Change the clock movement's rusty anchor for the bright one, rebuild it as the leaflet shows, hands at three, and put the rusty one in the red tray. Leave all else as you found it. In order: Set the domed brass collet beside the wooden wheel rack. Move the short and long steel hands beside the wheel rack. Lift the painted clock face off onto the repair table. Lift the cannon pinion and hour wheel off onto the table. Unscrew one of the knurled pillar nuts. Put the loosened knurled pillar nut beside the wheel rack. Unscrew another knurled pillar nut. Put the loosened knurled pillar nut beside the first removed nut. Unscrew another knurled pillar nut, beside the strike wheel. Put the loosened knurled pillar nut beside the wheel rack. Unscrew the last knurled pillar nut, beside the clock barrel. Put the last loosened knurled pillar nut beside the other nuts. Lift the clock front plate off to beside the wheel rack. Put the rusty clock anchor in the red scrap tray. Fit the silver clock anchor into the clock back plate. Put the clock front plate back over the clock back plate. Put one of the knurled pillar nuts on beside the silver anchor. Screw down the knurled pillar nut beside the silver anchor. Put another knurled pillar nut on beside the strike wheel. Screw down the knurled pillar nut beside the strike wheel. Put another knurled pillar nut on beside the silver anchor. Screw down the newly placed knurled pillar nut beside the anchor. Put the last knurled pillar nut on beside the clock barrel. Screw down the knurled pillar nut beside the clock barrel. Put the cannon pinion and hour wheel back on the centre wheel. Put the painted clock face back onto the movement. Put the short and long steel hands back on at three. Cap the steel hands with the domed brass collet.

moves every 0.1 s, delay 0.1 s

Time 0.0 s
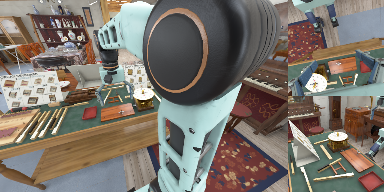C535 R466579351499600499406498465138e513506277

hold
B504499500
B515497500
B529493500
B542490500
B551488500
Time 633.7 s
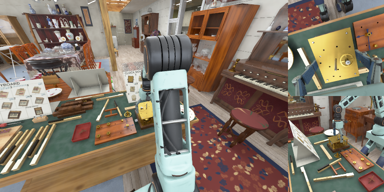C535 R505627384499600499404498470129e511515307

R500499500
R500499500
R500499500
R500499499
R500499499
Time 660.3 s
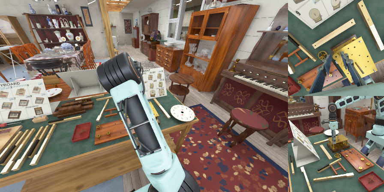C535 R486620397501600500600499502039e484527312

R500500500500471500500
R500500501500470500500
R500499501500469500500
R500500500500470500500
R500500499500470500500
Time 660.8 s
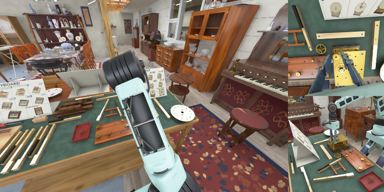C535 R486620396502600500587498549039e488525313

R500500500500470500500
R500500500500470501500
R500500500500470501500
R501500500500470500500
R500500500500470500500
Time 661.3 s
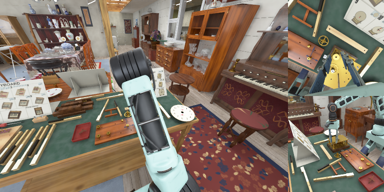C535 R486620396500600501546499589039e492524314

R500500500500470500500
R500500500500470500500
R500500500500470500500
R500500500500470500500
R500500500500470500500
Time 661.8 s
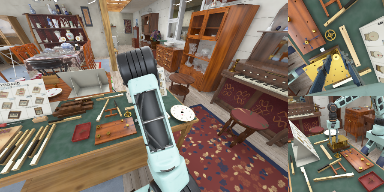C535 R487620396500600501490499600039e495523314

R500500500500470500500
R500500500500470500500
R500500500500470500500
R500500500500470500500
R500500500500470500500
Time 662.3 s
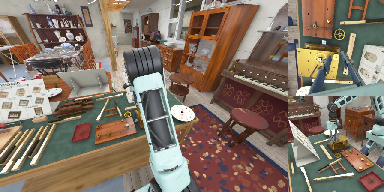C535 R487620396499600501437499578039e499522315

R500500500500470501500
R500500500500470500500
R500499500500470500500
R499500500500470500500
R501500500500473500500
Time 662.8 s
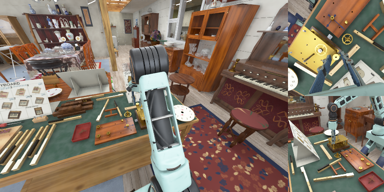C535 R488620397499600501405498530039e502522315

R500500500500484500500
R500500500500495500500
hold
hold
hold
hold
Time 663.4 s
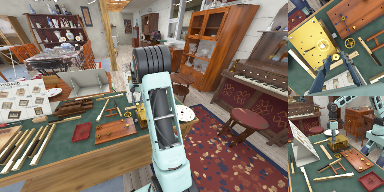C535 R488620397498600500400498499039e504521316

hold
R500500500500500500461
hold
hold
hold
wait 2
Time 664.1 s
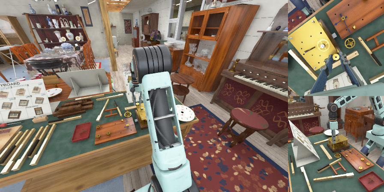C535 R488620397498600500400498499025e504521316

hold
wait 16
R500500500500504500500
R500500500500518500500
R500500500500532500500
R500500500500538500500
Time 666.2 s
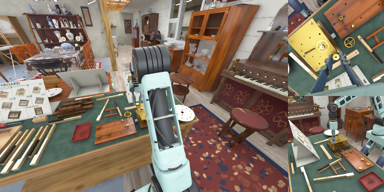C535 R488620397498600500401498511025e503521316

R500500500500540500500
R500500500500539500500
R500500501500539500500
R500500501500539500500
R500500500500538500500
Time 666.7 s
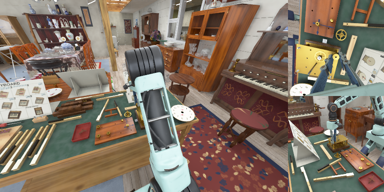C535 R487620396499600501435498576025e499522315

R500500500500539500500
R500500500500539500500
R500500500500539500500
R500500501500539500500
R500500501500538500500
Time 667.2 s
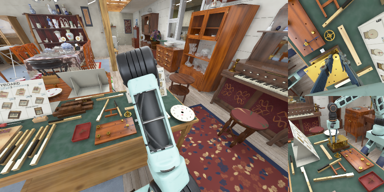C535 R487620396500600502504498600025e495523314

R500500500500538500500
R500500500500539500500
R500500500500539500500
R500500500500538500500
R500500500500539500500
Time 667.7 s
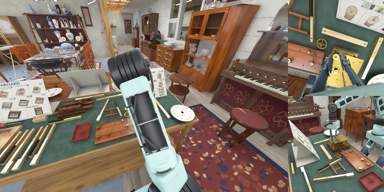C535 R486620396501600501570498571025e490524313

R500500500500539500500
R500500500500539500500
R500500500500535500500
R500500500500520500500
R500500500500506500500
